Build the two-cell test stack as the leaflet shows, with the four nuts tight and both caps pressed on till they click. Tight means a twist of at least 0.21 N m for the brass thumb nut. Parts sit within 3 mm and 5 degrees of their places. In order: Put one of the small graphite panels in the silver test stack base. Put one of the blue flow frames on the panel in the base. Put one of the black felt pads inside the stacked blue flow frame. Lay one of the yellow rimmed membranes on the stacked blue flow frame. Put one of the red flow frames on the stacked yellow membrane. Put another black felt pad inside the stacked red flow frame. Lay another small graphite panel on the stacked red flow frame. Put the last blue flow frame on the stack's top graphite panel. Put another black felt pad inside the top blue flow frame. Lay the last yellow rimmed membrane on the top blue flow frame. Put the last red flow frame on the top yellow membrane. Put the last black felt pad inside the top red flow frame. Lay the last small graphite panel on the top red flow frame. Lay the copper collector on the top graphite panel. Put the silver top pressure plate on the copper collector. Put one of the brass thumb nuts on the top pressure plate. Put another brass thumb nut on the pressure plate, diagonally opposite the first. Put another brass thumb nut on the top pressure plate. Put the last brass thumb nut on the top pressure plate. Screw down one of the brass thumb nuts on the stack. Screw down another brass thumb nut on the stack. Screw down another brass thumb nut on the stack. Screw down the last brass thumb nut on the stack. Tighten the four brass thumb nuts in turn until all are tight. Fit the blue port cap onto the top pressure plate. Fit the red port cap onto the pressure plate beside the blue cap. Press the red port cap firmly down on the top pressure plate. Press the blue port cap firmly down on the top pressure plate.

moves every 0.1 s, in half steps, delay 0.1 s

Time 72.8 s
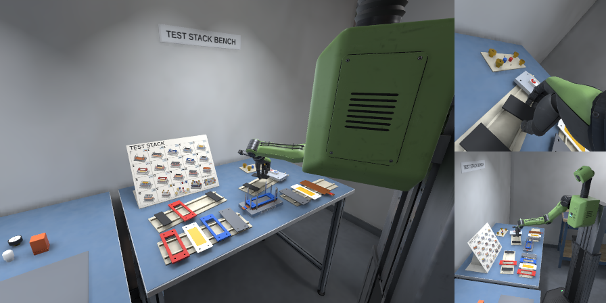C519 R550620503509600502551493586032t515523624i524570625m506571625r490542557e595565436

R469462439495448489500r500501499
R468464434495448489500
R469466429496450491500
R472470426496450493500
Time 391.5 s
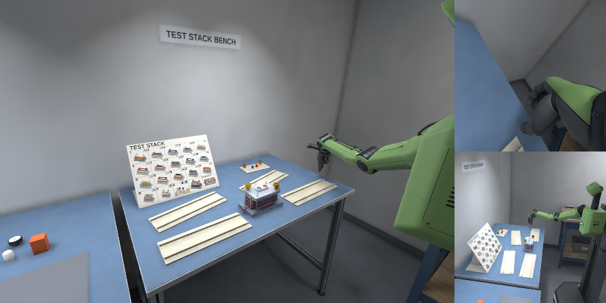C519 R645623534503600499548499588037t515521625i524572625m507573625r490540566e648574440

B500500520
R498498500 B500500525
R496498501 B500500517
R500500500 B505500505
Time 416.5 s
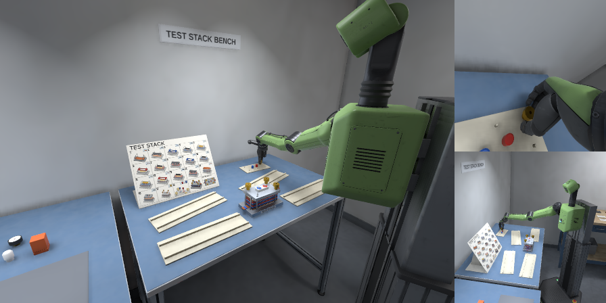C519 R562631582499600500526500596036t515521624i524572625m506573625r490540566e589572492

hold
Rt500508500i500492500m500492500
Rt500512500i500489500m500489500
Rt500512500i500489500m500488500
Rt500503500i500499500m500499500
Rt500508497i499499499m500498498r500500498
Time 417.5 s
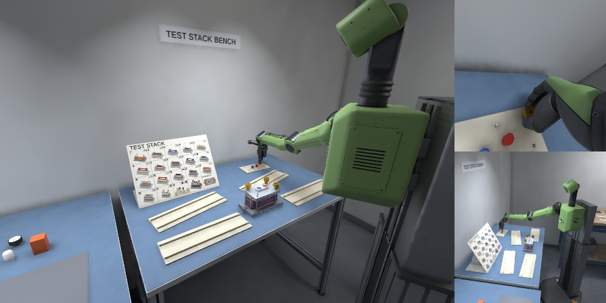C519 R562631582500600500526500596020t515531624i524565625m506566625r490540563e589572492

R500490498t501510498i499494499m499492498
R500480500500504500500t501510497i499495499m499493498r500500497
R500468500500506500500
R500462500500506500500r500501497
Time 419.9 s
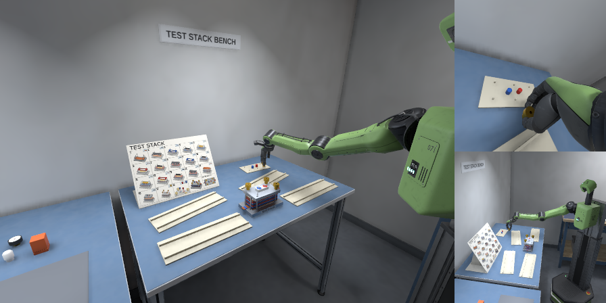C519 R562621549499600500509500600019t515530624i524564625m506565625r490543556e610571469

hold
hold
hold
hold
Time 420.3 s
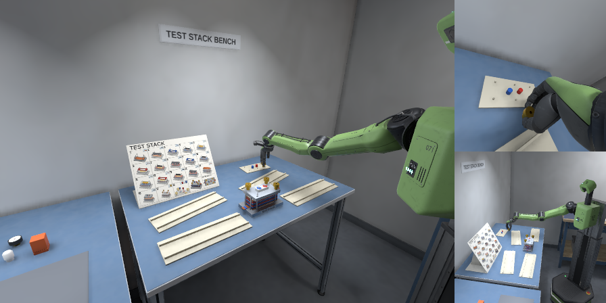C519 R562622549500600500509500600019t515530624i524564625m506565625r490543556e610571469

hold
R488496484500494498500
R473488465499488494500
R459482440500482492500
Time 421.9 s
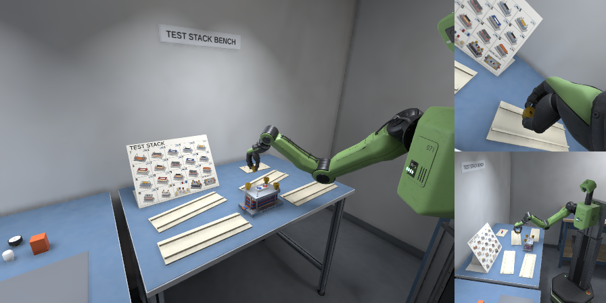C519 R537603487508600505446500584019t515530624i524563625m506565625r490543556e608594449

R488482390497470505500
R492490389495468505500
R496496388495468503500
R499498391493470504500
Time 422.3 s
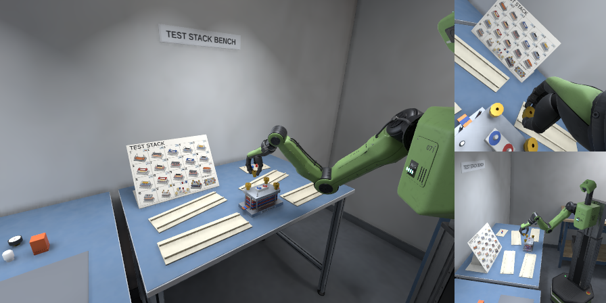C519 R535600463503600505428499569019t515530624i524563625m506565625r490543556e607601437

R502500397493472506500
R504502421493478504500
R502502448494486501500
R500500475
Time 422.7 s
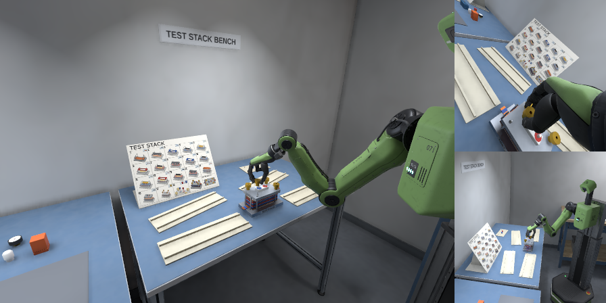C519 R536600444500600501416500555019t515530624i524563625m506565625r490543556e607606427

R498500492498498500500
hold
R500500498
hold
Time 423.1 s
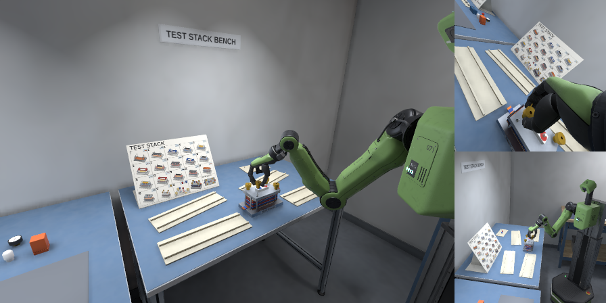C519 R536601442500600500416500554019t515530624i524563625m506565625r490543556e606606426

R500506498500498500500
R500514498
R499522496500498500500
R499526496500496500500
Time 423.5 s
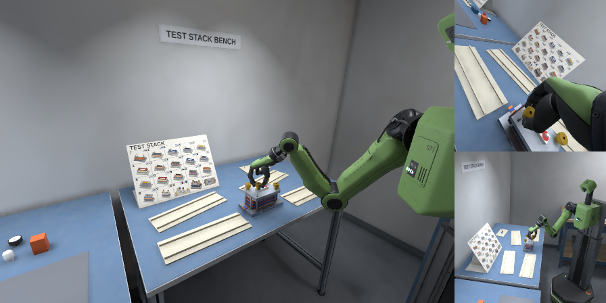C519 R536603442500600500415500552019t515530624i524563625m506565625r490543556e608607425

R499522496
R500514498
R500506500
hold
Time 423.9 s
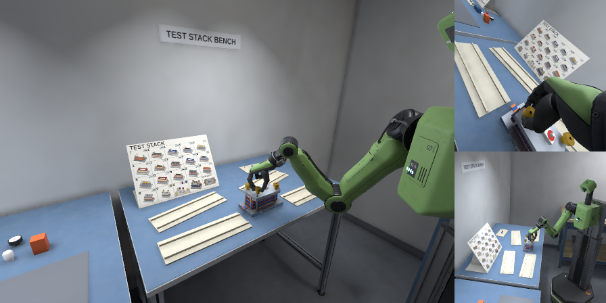C519 R536607442500600500414500551019t515530624i524563625m506565625r490543556e610608424

hold
Rt500515495r500501500
R500500500
hold
R500500502
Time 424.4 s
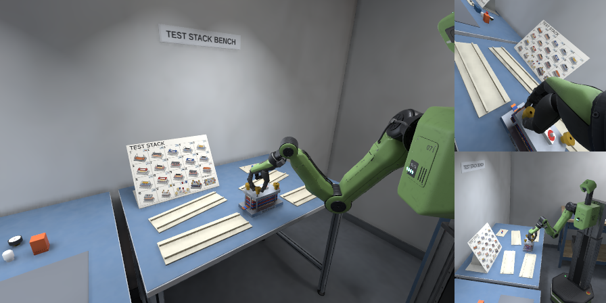C519 R536607442500600500414500551019t514530624i524563625m506565625r490544556e610608424

R500500502
R500502502500500502500
R500506500
R500506500
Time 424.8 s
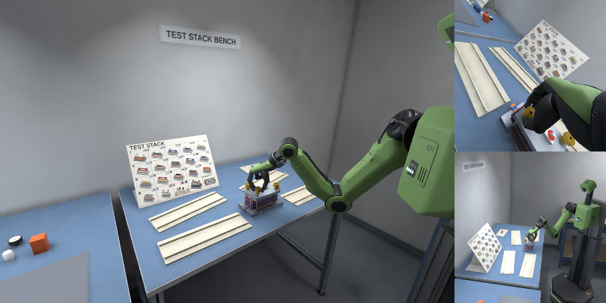C519 R536608442499600500414499552019t514530624i524563625m506565625r490544556e611609424

R500506500
R500508500
R500510500
R500508500t502515496i499494498
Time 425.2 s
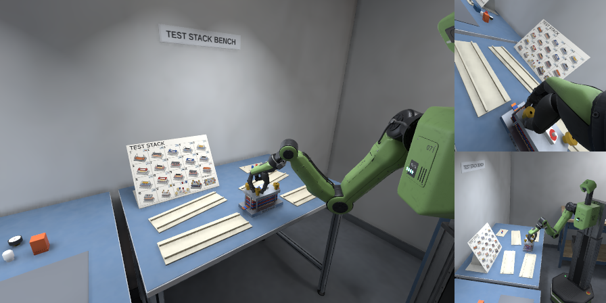C519 R536610442499600500414499551019t514530624i524563625m506565625r490544556e612609424

hold
R502502500
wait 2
Rt501508498i500497499m500495498
R500502500t500499500i500499500m500499500
Rt500498500i500501500m500501500
Rt500497500i500503500m500502500
Rt500497500i500504500m500504500
Rt500493500i500507500m500507500r500499502
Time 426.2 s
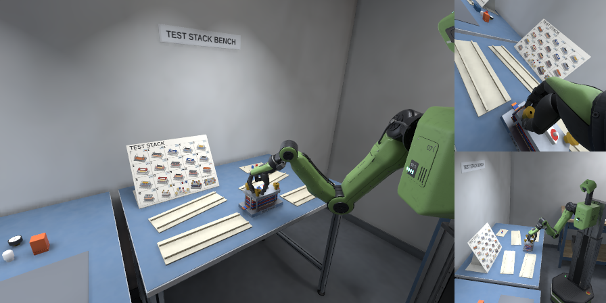C519 R536610442499600500414499551024t515527624i524566625m506567625r490544556e613610424

Rr500499505
Ri500504500m500503500r500499505
Ri500502500r500499505
Rr500499505
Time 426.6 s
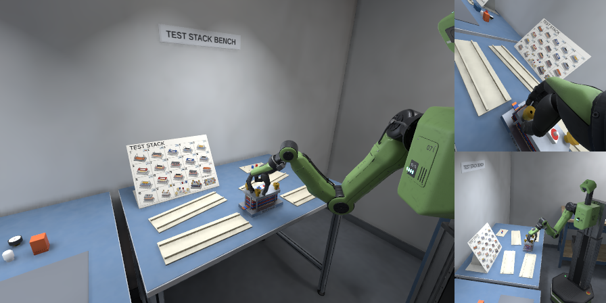C519 R536610442499600500414499551037t514521624i524572625m506573625r490542560e613610424

R500492500r500499504
R500480500r500499503
R500466500r500499502
R500456500500502500500
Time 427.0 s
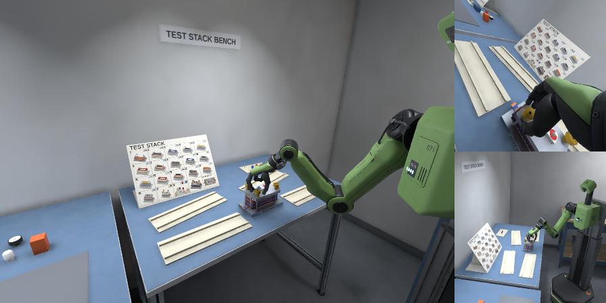C519 R536608442499600500414499552037t514521624i524573625m506573625r490541565e611608424

R500464500
R500482500
hold
hold
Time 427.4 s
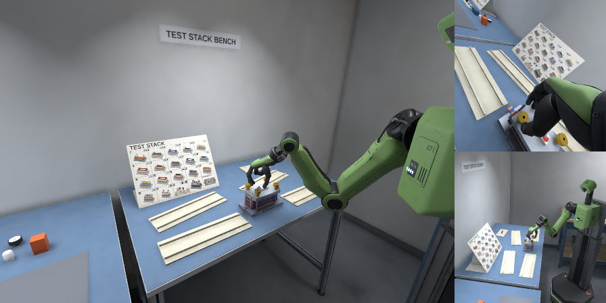C519 R536602442499600500415499552037t514521624i524573625m506573625r490540566e607607425

hold
hold
hold
R502500500
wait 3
R500496500
R500484500e498484500
R500468500e500468500
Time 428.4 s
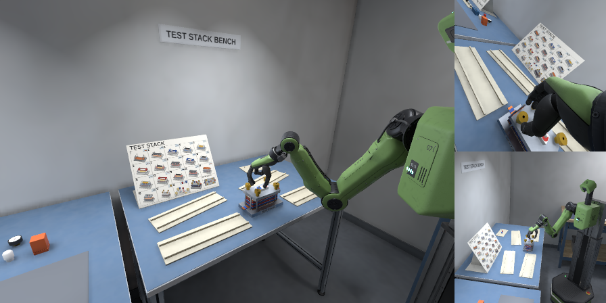C519 R536601442499600500415499552037t514521624i524573625m506573625r490540566e607605425

R500454500e496456501
R500450500e492454502
R500456500e496458501
R500460500e498458500
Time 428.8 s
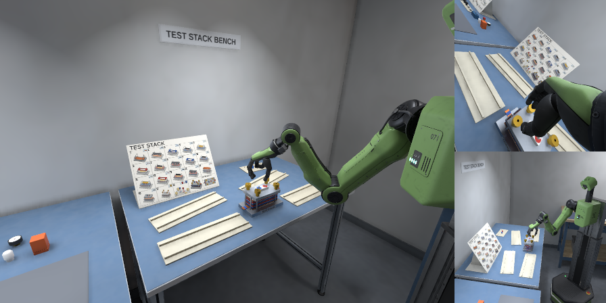C519 R536591442499600501415499552037t514521624i524573625m506573625r490540566e606596426

R500460500e500460500
R500460500e498458500
R500462500e500460500
R500470500e506464499
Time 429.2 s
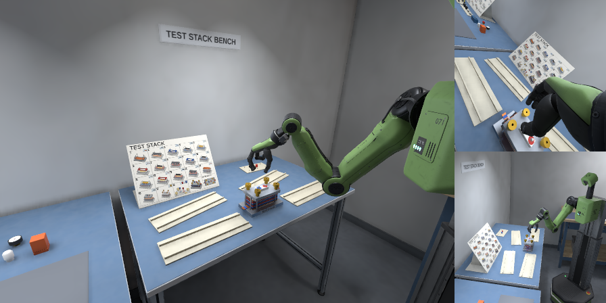C519 R536582442499600501415499552037t514521624i524573625m506573625r490540566e606587426

R500482500e510474498
hold
hold
hold
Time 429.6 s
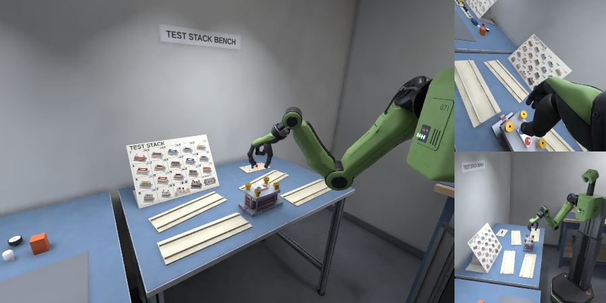C519 R536579442499600500415499552037t514521624i524573625m506573625r490540566e608584425

hold
hold
B495500498
B483500492
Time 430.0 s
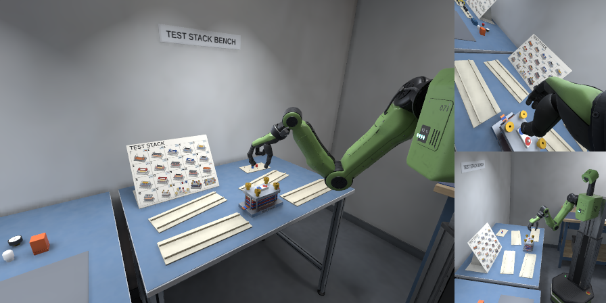C519 R536579442499600500415499552037t514521624i524573625m506573625r490540566e608584425

B467500485
B454501480
B448501478
R506496499500500500500 B450501479
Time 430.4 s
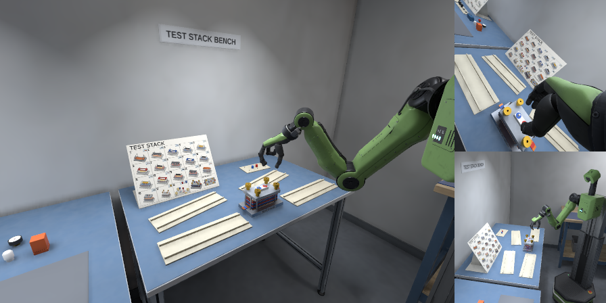C519 R556579444499600500418499557037t514521624i524573625m506573625r490540566e630584423

B458500482
R492504500 B470500487
B486500493
hold
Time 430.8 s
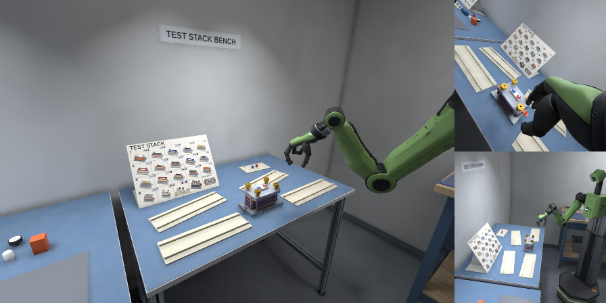C519 R577579443499600500421499561037t514521624i524573625m506573625r490540566e645584420

hold
hold
hold
hold
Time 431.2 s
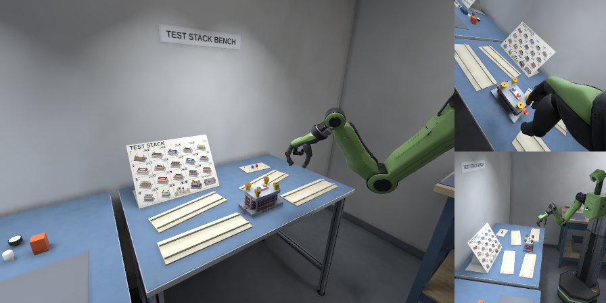C519 R575579444500600500421500561037t514521624i524573625m506573625r490540566e645584420

hold
hold
Ri500501500
Rt512505501i501510501m500504501r500500501
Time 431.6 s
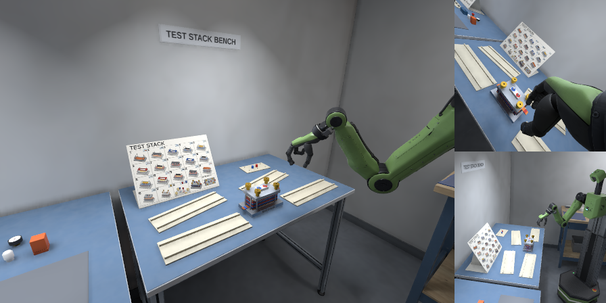C519 R576579444500600500421499561037t514521624i524573625m506573625r490540566e645584420

Rt538523495i501525499m500517503r500498513
Rt551544480i502554485m500550498r497521545
Rt541560463i502555477m499566484r494571549
Rt507564455i501539478m498554480r493603517
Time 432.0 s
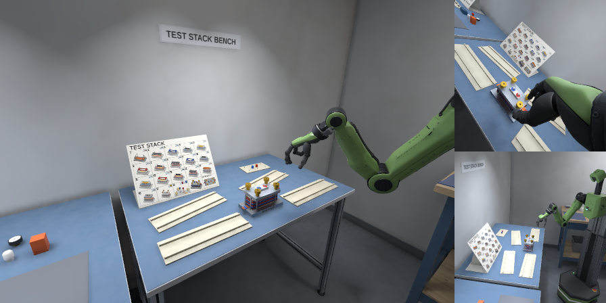C519 R576579444499600500421499561045t560549615i526612620m506606628r489545597e645584420

Rt490545466i500519484r495585488
Rt486522484i500508492
Rt491504499i501501499m500495503r500509492
Rt495494509i502491509m500457518r501481513
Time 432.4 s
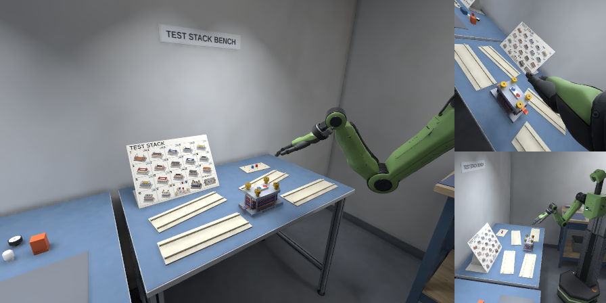C519 R576579444499600500421499561026t559603574i526641599m505646609r482643600e645584420

Rt491486515i502477518m500408500r505425517
Rt483480516i501473519m501404455r507398481
Rt480484511i501480512m501439439r506420445
Rt484489505i500489506r503465446
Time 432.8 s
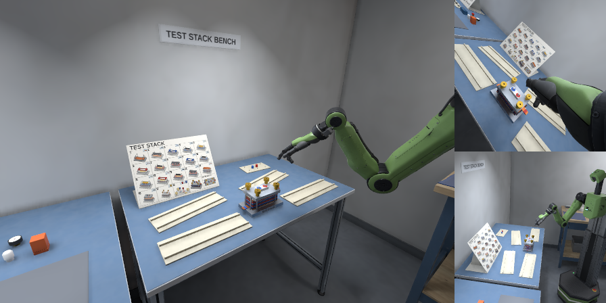C519 R576579444500600500421499561000t544587592i529617618m505544594r488552604e645584420

Ri500495502
Rm500500495r500500493
R498502500t500498501r500501495
R491510506497502497500t500498500
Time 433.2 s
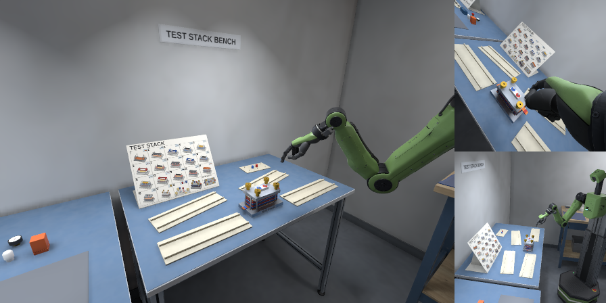C519 R576579444499600500421499561000t533580594i529610621m505540565r490537562e645584420

R479520515494506493500
R463536527489510488500
R451552536486512485500
R448558539486514485500
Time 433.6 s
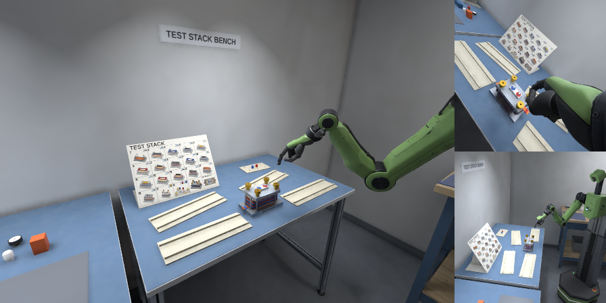C519 R570585448506600494424509565000t533578594i529610621m505540564r490537559e640581421

R451556538486514485500
R455552535487514487500
R460548532487514489500
R471538525489512490500
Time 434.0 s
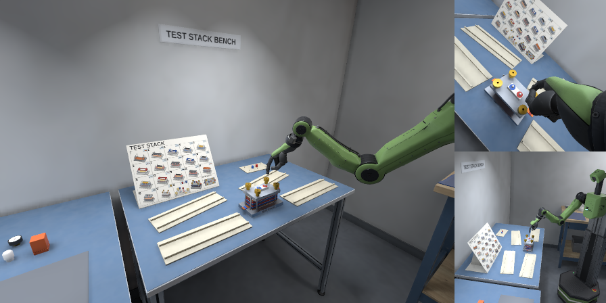C519 R560597455517597482433525570000t533578594i529610621m505540564r490537559e631574424

R482526519494508493500
R492512510
hold
hold
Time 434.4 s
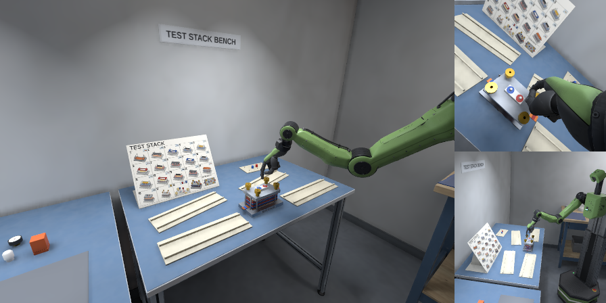C519 R557602458520595477438531572000t533578594i529610621m505540564r490537559e628571425

R500500500
hold
R500500500
R502500500
R502512500
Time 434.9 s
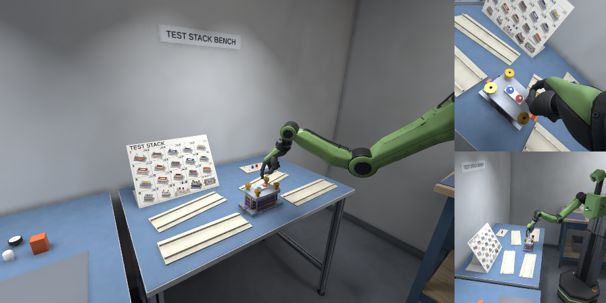C519 R557602458520595477438530572000t533578594i529610621m505540564r490537559e628571425

R502522500500502500500
R502524500
R502516501
R503508512500506500500
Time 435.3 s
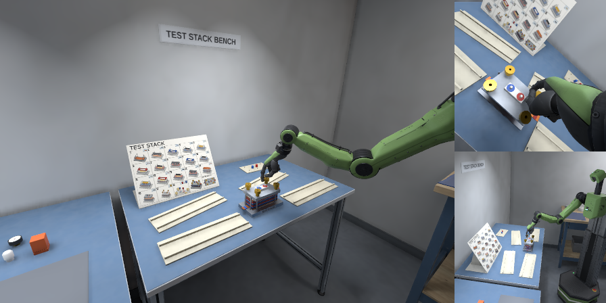C519 R558606458520595477438530573000t533578594i529610621m505540564r490537559e629572425

R506502525500514500500
R517500529500520500500
R531500526500524500500
R542500513500522500500
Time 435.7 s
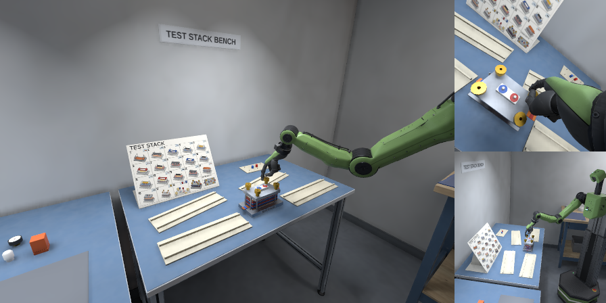C519 R560606463516595475448530580000t533578594i532614619m505540564r490537559e631572428

R543500498500516500500
R528500481500502500500i497495502
R506500472500490500500i499497501
R483502473500480498500i500499500
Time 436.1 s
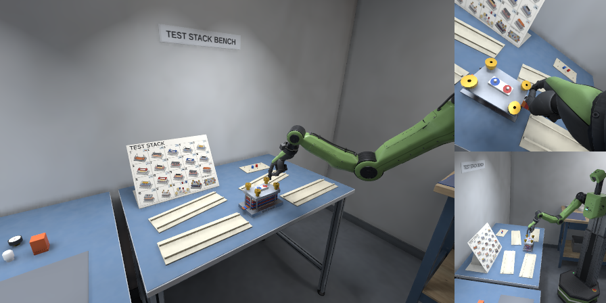C519 R566607461515596475450529582000t533578594i527610621m505540564r490537559e636576427

R468500477500476498500
R456500486500478500500i504502500
R450502495500484500500
R462502513500496500500i505509498
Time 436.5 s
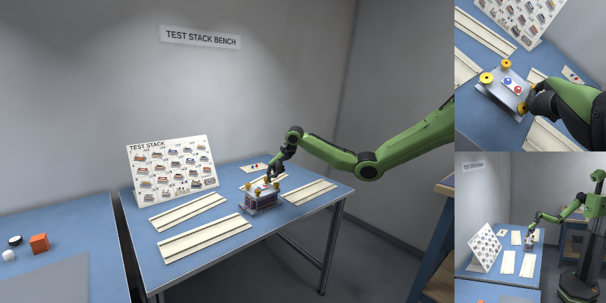C519 R560606458519595477440530574000t533578594i526601624m505540564r490537559e631573425

R486502528500508500500i505508497
R518500531500518500500i503504498
R535498525500524502500i500503499
R540498511500522500500i498500500
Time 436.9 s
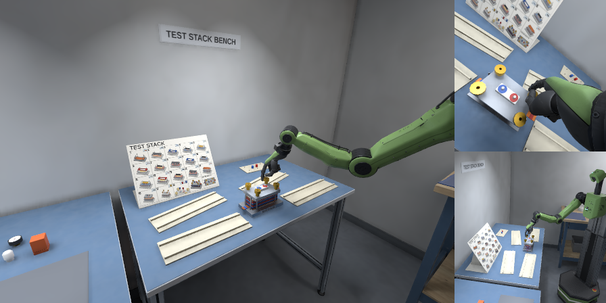C519 R560607463516595475448530580000t533578594i534615619m505540564r490537559e631572428

R538500497500516500500i497497501
R524502482500502500500i496496502
R508500471500488500500i497495502
R485498471500480498500i498497501
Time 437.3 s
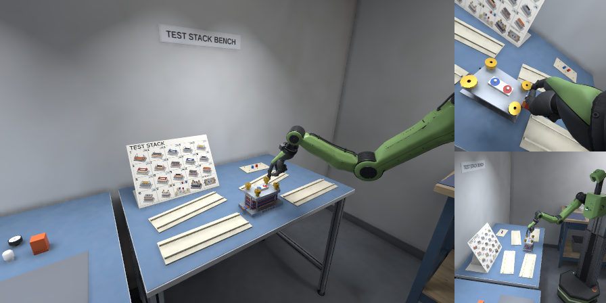C519 R566607461515596475450529582000t533578594i527614620m505540564r490537559e636576427

R467500475500476498500i501495502
R457500483500478500500i503496502
R450502489500482502500i509499501
R455502502500492502500i511503499
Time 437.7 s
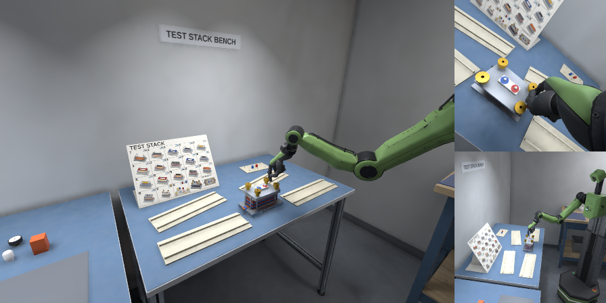C519 R562606459519595477441530575000t533578594i520595626m505540564r490537559e632574425

R472504519500504500500i510511497
R503504532500516500500i507511497
R530502532500524500500i504510497
R543500517500524500500i501510497
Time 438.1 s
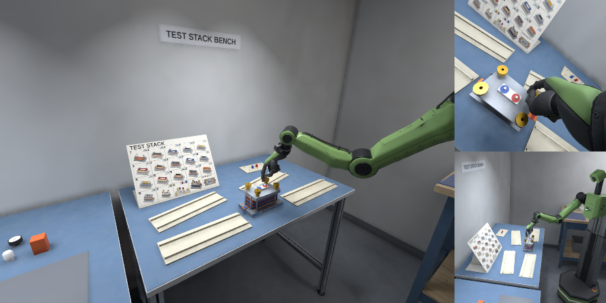C519 R559607463516596475447529580000t533578594i538609621m505540564r490537559e631572427

R546500504500518498500i495506498
R532500486500504498500i494502500
R510500473500490498500i496499501
R484500469500480500500i497496502
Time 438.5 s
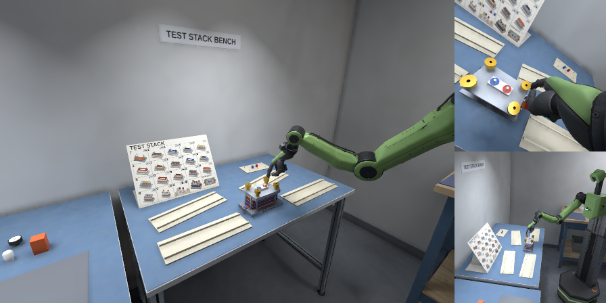C519 R566607461515595475451530582000t533578594i530620617m505540564r490537559e636576427

R467502473500476500500i499494503
R454500480498476500500i502492504
R449500485498482500500i509490505
R455502494498492500500i514492504
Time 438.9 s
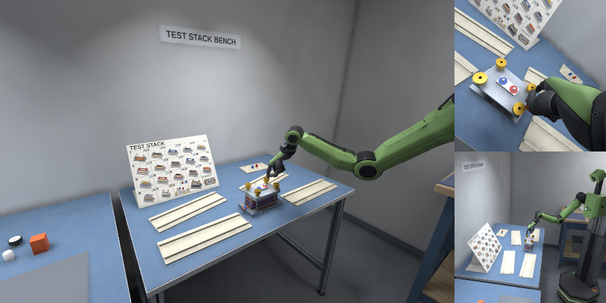C519 R562607461518595476443530576000t533578594i514619617m505540564r490537559e632573426

R471502501498500500500i517489505
R502502508500510500500i510488505
R529498518500520502500i506489503
R542498513500520500500
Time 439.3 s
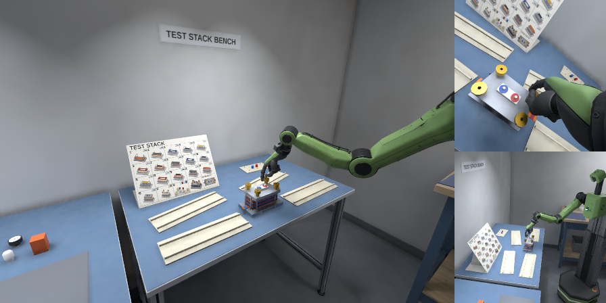C519 R559607462516596475448530580000t533578594i537612620m505540564r490537559e631572427

R544500502500516498500i496490504
R531498484500504500500i493489505
R513498468500490500500i495488505
R485498464500480500500i497489504
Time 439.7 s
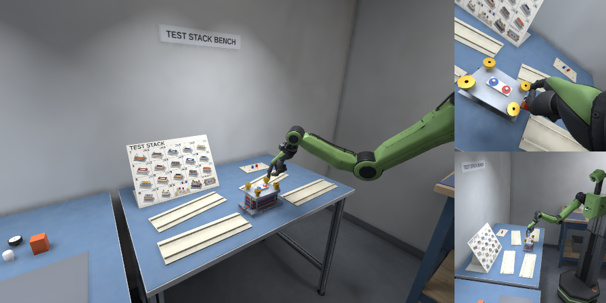C519 R566607461515596475451530582000t533578594i531607622m505540564r490537559e636576427

R463500472500474500500i499493502
R454500486500476500500i500495501
R457502500500484500500i500504499
R477500514500498500500
